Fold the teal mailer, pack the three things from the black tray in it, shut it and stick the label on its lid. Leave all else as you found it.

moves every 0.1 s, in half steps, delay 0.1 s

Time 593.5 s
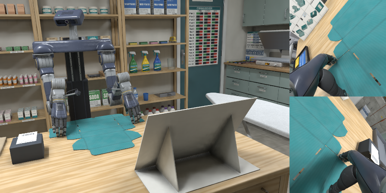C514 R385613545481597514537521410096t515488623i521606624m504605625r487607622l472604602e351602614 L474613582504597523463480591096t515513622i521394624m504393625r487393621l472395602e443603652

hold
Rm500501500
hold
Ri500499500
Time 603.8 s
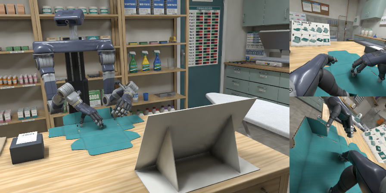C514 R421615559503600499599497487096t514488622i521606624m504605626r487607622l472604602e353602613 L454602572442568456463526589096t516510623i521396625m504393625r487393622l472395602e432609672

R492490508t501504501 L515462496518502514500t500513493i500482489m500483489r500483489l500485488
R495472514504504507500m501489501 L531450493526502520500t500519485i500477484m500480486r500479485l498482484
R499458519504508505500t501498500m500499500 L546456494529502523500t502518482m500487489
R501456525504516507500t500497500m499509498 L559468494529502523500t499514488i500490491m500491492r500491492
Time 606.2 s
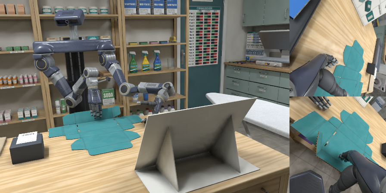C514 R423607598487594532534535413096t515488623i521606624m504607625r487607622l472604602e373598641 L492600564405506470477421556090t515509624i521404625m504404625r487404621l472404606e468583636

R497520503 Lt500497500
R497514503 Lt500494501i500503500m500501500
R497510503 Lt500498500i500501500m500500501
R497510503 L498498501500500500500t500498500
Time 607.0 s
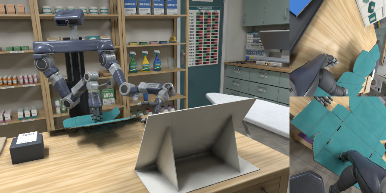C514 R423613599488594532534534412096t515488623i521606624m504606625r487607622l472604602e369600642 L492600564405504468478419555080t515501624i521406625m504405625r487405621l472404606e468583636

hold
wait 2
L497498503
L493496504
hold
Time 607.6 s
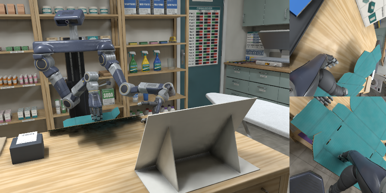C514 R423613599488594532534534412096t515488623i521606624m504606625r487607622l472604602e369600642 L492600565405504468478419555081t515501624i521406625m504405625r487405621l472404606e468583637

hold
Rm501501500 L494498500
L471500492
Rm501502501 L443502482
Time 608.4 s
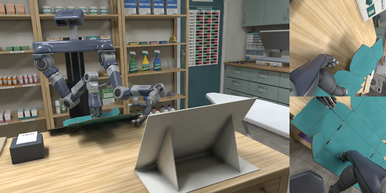C514 R423613599488594532534534412096t515488623i521606624m505606626r487607622l472604602e369600642 L477600559405504468478419555081t515501624i521406625m504405625r487405621l472404606e458589636

Rm500502499 L432500477
L436500478
L461500486
hold
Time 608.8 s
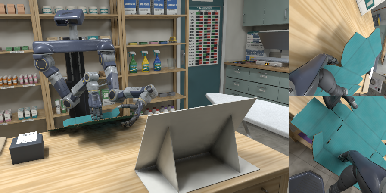C514 R423613599488594532534534412096t515488623i521606624m504606625r487607622l472604602e369600642 L463600554405504468478419555081t515501624i521406625m504405625r487405621l472404606e449593636

L498500501
hold
R498502501498500499500m500502499
R496504501491500496500
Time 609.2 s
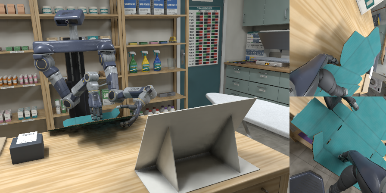C514 R423613599488594532534534412096t515488623i521606624m504606625r487607622l472604602e369600642 L463600554405504468478419555081t515501624i521406625m504405625r487405621l472404606e449593637

R496504499481500493500m500503499
R496506499476500490500
R498506501476500490500m499504500
R498506501476500490500
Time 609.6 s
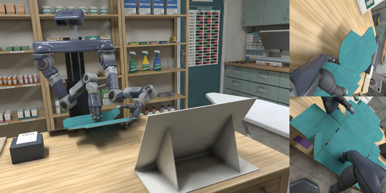C514 R423614598493598518536519409096t515488623i521606624m504605625r487607622l472604602e363603644 L463600554405504468478419555081t515501624i521406625m504405625r487405621l472404606e449593637

R499504498477500492500
R504496484481500493500
R507488471486500494500m500502500
R508492471m501500500
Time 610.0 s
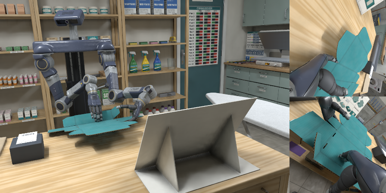C514 R424614595499600502536502407096t515488623i521606624m503609625r487607622l472604602e355606644 L463600554405504468478419555081t515501624i521405625m504405625r487405621l472404606e449593637

R510500475m500498500
R505504482504498501500m500497500
R502508491509498504500
R499514496514500505500
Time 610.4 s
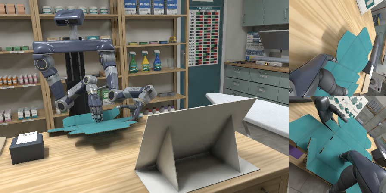C514 R426613590500600502537502407096t515487623i521606624m504606625r487607622l472604602e358605643 L463600554405504468478419555081t515501624i521405625m504405625r487405621l472404606e449593637

R499518496514500506500 Lm500501500
R498520499512500505500
Rm501501502 Li500503500
R496520501t500503501m502502502
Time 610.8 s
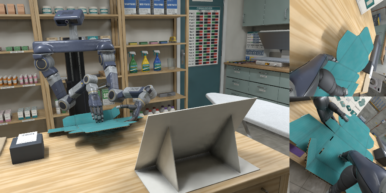C514 R427613589498600506537507407096t515486622i521606624m503605624r487607622l472604602e361604642 L463600554405504468478419555081t515501624i521403625m504406625r487405621l472404606e449593636

Rm502503503 L498498501i500504501
Rt501504501
hold
Rt501504501m502504502 Li500504501
Rm502505501
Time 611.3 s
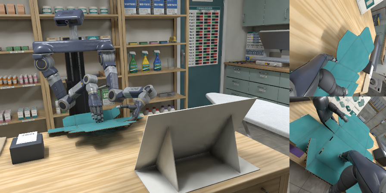C514 R427613589499600506536506407096t515488623i521606624m503604625r487607622l472604602e361604642 L463600554405504468478419555081t515501624i521404625m504406625r487405621l472404606e449593636

Rt500503501m502506501 Li500505500
hold
Rm502507501
Li500504501
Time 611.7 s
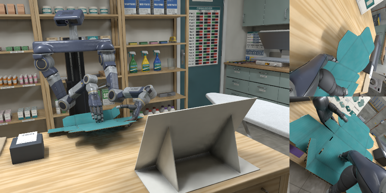C514 R427613589499600505536506407096t515488623i521606624m504604626r487607622l472604602e361604642 L463600554405504468478419555080t515501624i521405625m504406625r487405621l472404606e449593636

Rm502508500 Lm500499500
Rt500503500
Rm503509500
Rt500503500
R496524501510498506500
R492524500512486507500t500502500m503510499
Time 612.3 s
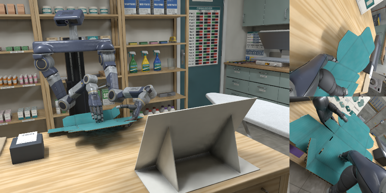C514 R427613589499600505536505407096t515491623i521606624m504604626r487607622l472604602e361604642 L463600554405504468478419555081t515501624i521405625m504405625r487405621l472404606e449593636

R487524497513472509500t501501501 Lm500501500
R484522496515466510500t500498501m503511499 Li499505500
R484522494516464512500t500497500
R484522494516462512500t499497499
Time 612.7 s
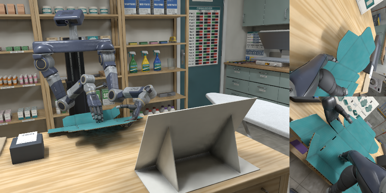C514 R424613589494600507552509415096t516490623i521606624m504605625r487607622l472604602e360604641 L463600554405504468478419555080t515501624i521405625m504406625r487405621l472404606e449593636

R484524494516462512500t499498499m503511499
R484526494516462512500t499498500m503512499
R484526494514462513500e512496490 Li500505501
R485526492514462513500m504513499
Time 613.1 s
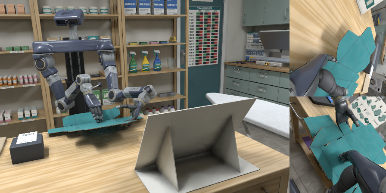C514 R421612587487599506572514432096t517486622i521606624m503604625r487607622l472604602e361604639 L463600554405504468478419555081t515501624i521405625m504406625r487405621l472404606e449593636

R485524492516464514500t497503501m504514499
R485524490516462514500m505515499 Lm501500500
R484524488514460515500t494505501m506515499
R484526486514460515500t493507502m506516499 Lm501499501
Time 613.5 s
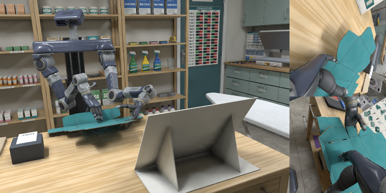C514 R419611584481598505586519453096t520484622i521606624m502603625r487607622l472604602e364603636 L463600554405504468478419555080t515501624i521406625m504406625r487405621l472404606e449593636

R486526485514462515500t491507502m506517498
R486528487514462515500t492507501m506518498
R487528489514462515500t494505501 Lm499500500
R490528492512472513500m505519497 Li500505501l500501501
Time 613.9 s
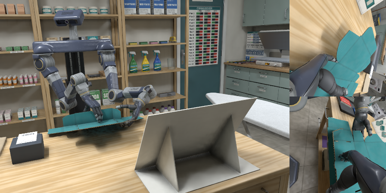C514 R417611581475597502594524477096t517489623i521606624m504603626r487607622l472604602e367601631 L463600554405504468478419555081t515501624i521404625m505405626r487405621l472404606e449593636

R491528498t491502500 Lm499501499
Rm506519496 Li501508501l500501500
Rt488503499m506519496
Rt487503499 Li501509501l499498499
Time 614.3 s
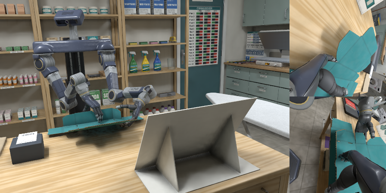C514 R417610581474597501595526483096t520489624i521606624m504605626r487607622l472604602e368600629 L463600554405504468478419555082t515501624i520403625m504405625r487405621l473407608e449593636

R496530493t486502499m506519496 Ll499498499
R497530488
R498530484t486501499m505520496 Li501509501l500497499
R499532482t486504499m504521496
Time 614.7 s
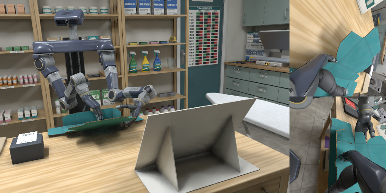C514 R417611580474597501595526483096t518488623i521606624m506604626r487607622l472604602e369600629 L463600554405504468478419555081t515501624i520404625m504405625r487405621l473409608e449593636

R498532486t487505499m503521495 Ll500495498
R497530490t489508500 Ll499495498
Rm502523495 Ll499496498
R495530497509496510500t495506501 Li501508502
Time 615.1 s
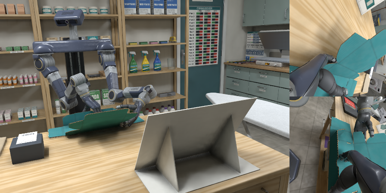C514 R418611578474597501595526484096t510488622i521606624m507604625r487607622l472604602e370599628 L463600554405504468478419555081t515501624i521406625m504404625r487404621l472403606e449593637

Rt498505501m501523495 Lm501502501
Rt500505501m500523494 Lr500502500
Rt501504501 Lt500503500i500504501m501499501r500499501l499496498
Rm499523494 L492496510489504497500t500511499i500497501m500489500r500489500l500492496
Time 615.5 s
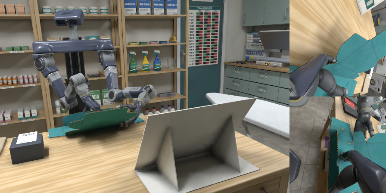C514 R417611578474597502595526485096t512489622i521606624m508604625r487607622l472604602e370599627 L463600554405504468478419555080t515501624i522406626m504405626r487404621l472404606e449593636

Rt504503501 L489490526473508493500t500512498i500492499m500486499r500486500l499486492
Rt500503500m498524495 L487490535466512491500i500494498m500487498r500490499
R496526501t504502500 L485490535466512491500t500501500i500501500m500498499r500499500l500494496
Rt501501500m497523495 L484494533471514492500t500507496i500492496m500495496r500495496l501493494
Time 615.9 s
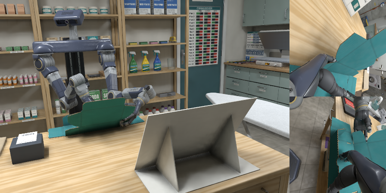C514 R417611577475597502596525486096t515491622i521606624m508604625r487607622l472604602e370599627 L462598560404504472477433570096t515513623i522395625m504390625r487391621l471391599e446596640

Rt497501500m496523495 L485500529475518490500t500512493i500482489m500492493r500486490l500485485
Rm496523495 L487502527477520492500t502516491i499481488l499485484
Rt498502500m495523495 L487506527477520492500t499511493i499486488m500493495l499488486
Rt500502501m494523495 L491506527477520492500t498505496i499492491m500495496l500494492
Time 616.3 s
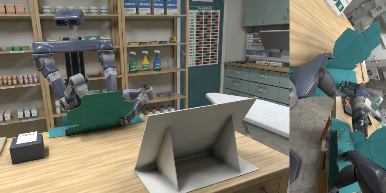C514 R417611577475597502596525486096t515491622i521606624m507605624r487607622l472604602e370599627 L459597566402507483482450585096t516526616i521378614m504380617r487379612l470378587e445599644

Rt498501500m494522495 L491506527479520493500t499502498i500496494m499497497r500498499l501496494
Rt501500500m493522495 L494508524481520493500t500508493i500492489m499492491r501494495l500493490
Rt497501500m493522495 L498510521483520490500i500493491m499494492r501495495l500494489
Rt499501500m492522495 L499512519482520488500m499496493r501495495l500494490
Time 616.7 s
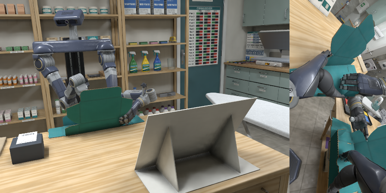C514 R417611578475597503596525487096t515491622i521606624m505605624r487607622l472604602e370599627 L458598572401512495491466593096t515533610i521368603m504369608r487372607l469373581e446599645

R496524499t497502501m493521496 L500512516482518488500r500496495l501501501
R496522501m493521496 L502512516482518488500t500501499i501502504m500502500l501503505
R498520501t499501500m493520496 L502510516482518488500i501504506m500503502l501504506
R498520501t503500500 L501508512490514492500i502505507m500504503
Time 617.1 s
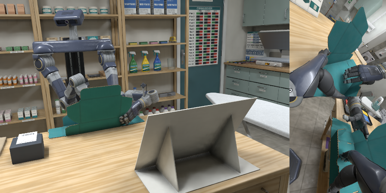C514 R417611578474597503596526487096t514492623i521606624m504606625r487607622l472604602e370599627 L459601575402521506501479598096t515536607i520362598m504365603r488367601l469374582e449598644

R498520501m494519496 Li502505506m500505504r500501501
Rt498501500 L497504503499504498500i502507507m500505504
Rt497501500 Li502508508m500505505r500502502
Li502508508m500505504r500502502
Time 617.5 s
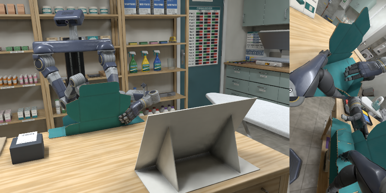C514 R418611578474597503596526487096t516491623i521606624m503607625r487607622l472604602e370599627 L459601576403524508504483598096t515536606i521366603m504368606r488367602l469375583e451597644

Rt502501500m496517496 Li501507507r500502502
Rt498501500m497517497 Li501507505m500504502
Rm497516497 Lm500503502
Rt498501500m498516497
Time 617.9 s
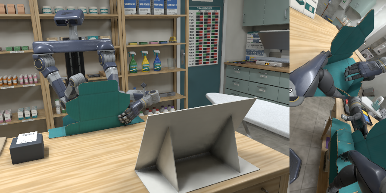C514 R418611578474597503596526487096t516491622i521606624m502608625r487607622l472604602e370598627 L459601576403524508504483598096t515536606i521370608m504371609r488369604l469375583e451597644

Rt497501500m498515497
Rt498501500 Lm500501501
Rt502500500 L490506503501498502500
Rt500501500m498514497 L481512505497488503500i500503502m500500501
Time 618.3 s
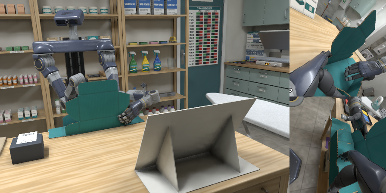C514 R418611578474597503596526486096t514492622i521606624m503608625r487607622l472604602e370599627 L459601576403524508504483599096t515536606i522371608m504371609r488370604l469375583e451597644

Rm498514498 L475516507493482506500m500499500
Rt497501500m499514498 L477514506494482508500
Rt499501500 L478514504494482508500i499503502m500500499
Rm499513498 L478514502494482508500i499503501l501500500
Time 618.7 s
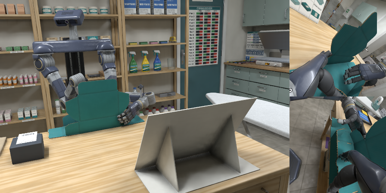C514 R418611578474597503596526486096t515492622i521606624m503608625r487607622l472604602e370599627 L456603576402520493490489599096t515537606i522371608m504370609r488370604l469375583e444602650

Rt498501500 L480512501496484507500m500500499
Rm499513498 L482510501496486509500
Rt502500500m499512498 L481510499495484514500i499503502m500499500
Rt498501500 L481508497495484514500i499502502
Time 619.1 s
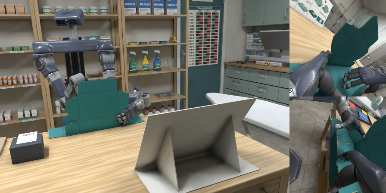C514 R418611578474597503596526486096t515492622i521606624m504608625r487607622l472604602e370598627 L453603576403514479478494597096t515537606i522371607m504370608r488370604l469375583e437606657

Rt499500500 L482506497494490516500
Rt496501500m499511498 L488506495492498523500
Rt499500500 L490510494492504525500
Rt499501500 L491522496496504516500
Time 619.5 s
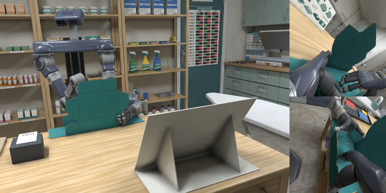C514 R418611578474597503596526486096t514491622i521606624m503608625r487607622l472604602e370599627 L451603575404499473473496596096t515537606i521370607m504369608r488370604l469375583e433607662

Rt498501500m500511499 L491530498t500499501
Rt500501500 L492528500
Lt497499501i498503502
Rt503500500m501509499
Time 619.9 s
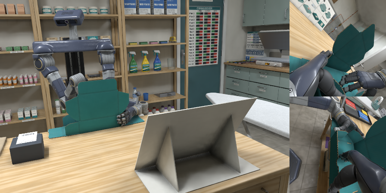C514 R417611578474597502596526486096t514492622i521606624m503609625r487607622l472604602e370598627 L451604575404497473473499596096t518537606i522370607m504369608r488370604l469375583e434607661

Rt503497501 L493524498t495498501
R496516501t501496501m501508500
R495506504 Lt494498501l499500500
R495494505t498498500m501507500 Lt494498501i497503503
R495482505m501505499
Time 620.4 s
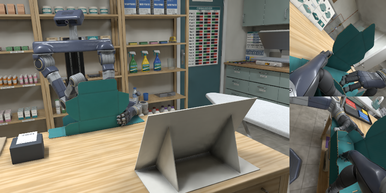C514 R417610578473596503595527486096t517489623i521606624m503611625r487607622l472604602e371598627 L451604575404498473473498596096t517537605i522370607m504369608r488370604l470375583e434607661

R499476502m501498500
R498484501m500492500 Li498504503
Rm500492500 Lt495498502i498505503
Lt495497502
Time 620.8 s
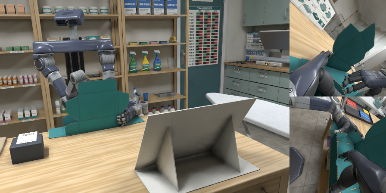C514 R416607579470595504594530487096t515488623i521606624m504612625r487607622l472604602e373597625 L451604574404498473473498596096t515537605i521369607m504369608r488370604l469375583e434607662

Rm500498500 Li499505503
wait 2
Lt496497502i499504502
R499502498 Ll500500501
hold
Lt496497503
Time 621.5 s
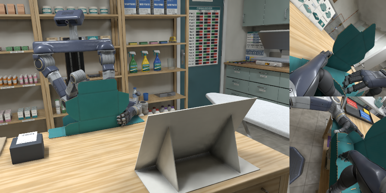C514 R416607579470595504594531487096t515488623i521606624m504607625r487607622l472604602e373596625 L451604574404498473473498596096t515537605i521371607m504369608r488370604l469375583e434607661

hold
Li499503502
R498492499e509494504
R498482499 Li499502502
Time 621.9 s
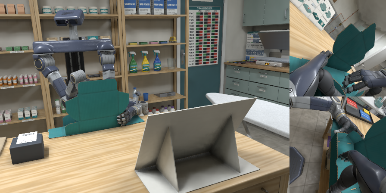C514 R416607579469595504594531487096t515488623i521606624m504607625r487607622l472604602e373597625 L451604574404498474474498596096t515537606i521371607m504369608r488370604l470376585e434607661

R500478500
R499476498 Lt496497502l500499498
R501468489498502499500e551468525
R499472496498500501500e584444562 Ll499498497
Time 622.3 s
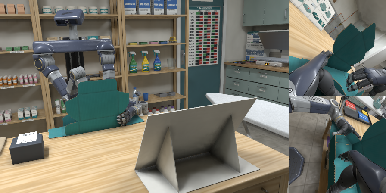C514 R416601578470595504594530486096t515488623i521606624m504607625r487607622l472604602e376594625 L451604574404498474474498596096t515537606i521370607m504369608r488370604l470376585e434607661

R500464506e582432558 Ll499496495
R498448501502500501500e575422537 Lt496496503
R490442486507510494500e567414517
R479450475509518489500e552420502
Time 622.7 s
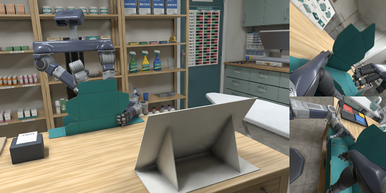C514 R416591578471595505594530486096t515488623i521606624m504607625r487607622l472604602e393580635 L451604574404498474474498596096t515537606i521370607m504369608r488370604l469374581e434607661

R464468460510524485500e537430485
R456488452512528482500t500504501i500496501m500495500r500496500l500497502e528438474 Li499504503l500501501
R451500449514528482500t500511501i500488501m500487500r500488500l500491505e521442465
R449502450514528484500t500515501i500487501m500487500r500488500e517438458 Ll500501502
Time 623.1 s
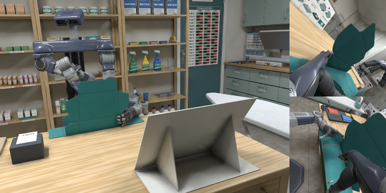C514 R409586570485597518593520470096t515490624i521604625m504604625r488604622l472603603e402564633 L451604574404498474474498596096t515537606i521370607m504369608r488370604l469374582e434607661

R449502450514530484500t500513500i500488500m500487500r500488500l501491504e511438449 Ll500501501
R449504450512530482500t500512500i500488500m500488500r500488500l501490503e505436445 Ll500501502
R447506452512528482500t500513500i500488500m500488500r500488500l501491502e497436438
R448508454514528482500t500514500i500488500m500488500r500488500l500488501e490434434
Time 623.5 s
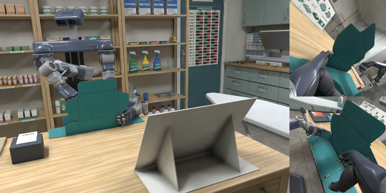C514 R398586560504595530586512451065t515507624i521586625m504587625r488588622l473590609e405550622 L451604574404498473473498596096t515537606i521370607m504369608r488370604l470375583e434607661

R453510451514528482500t500501500i500497500m500496500r500494500l500494500e481444431 Ll499500500
R459510449512528482500t500507500i500496500m500498500r500494500l500494500e473466433 Ll499500500
R461512450512530484500t500501500i500497500m500497500r500497500
R461516450514530484500t500503500i500495500m500495500r500496500l500496500
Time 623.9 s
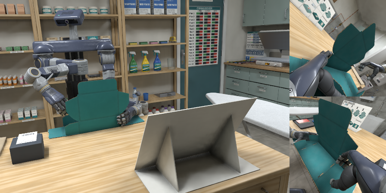C514 R390588549524590537575506435049t515516625i521579625m504580625r488578622l473580609e401539607 L451604574404498473473498596096t515537606i521370607m504369608r488370604l469375584e434607661

R463522448514528482500t500502500
R467526447512530482500t501509499i500495500m500499500r500498500 Lt496495504
R469528446512530482500t501520496i500491498m500497499
R473532447512530482500t500503500i500498500m500499500e461502455 Li499504502
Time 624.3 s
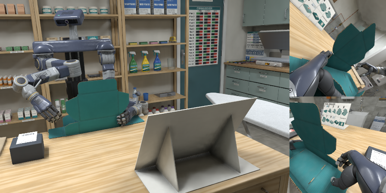C514 R383593538544581538560505420038t515522624i521573625m504576625r488575622l473577609e393539594 L451604574404498473473498596096t515537606i521370607m504369608r488370604l469375584e434607661

R488542458514530482500t499494501i500503500e471504469
R507550473514528482500 Ll499500499
R518550489512528482500
R520542499510528485500e510522514 Ll500499498
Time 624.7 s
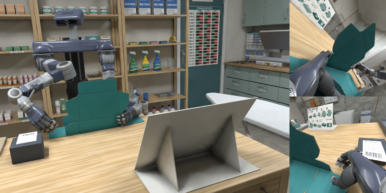C514 R382602530563569535542507409039t515521624i521574625m504574625r488575622l473577609e386541587 L451604574404498473473498596096t515537606i521371607m504369608r488370604l469376584e434607661

R513524503508518492500 Ll500499498
R505508503
Li499502502
hold
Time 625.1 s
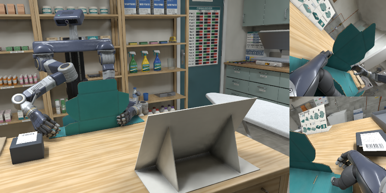C514 R385606530570564530532509406040t515520624i521574625m504574625r488575622l473577609e387544588 L451604574404498474474498596096t515537606i521371607m504369608r488370604l470377586e434607661

R507500502 Ll499498496
R538500518
R564500536 Ll498497496
R545500552e540486547 Ll498497495
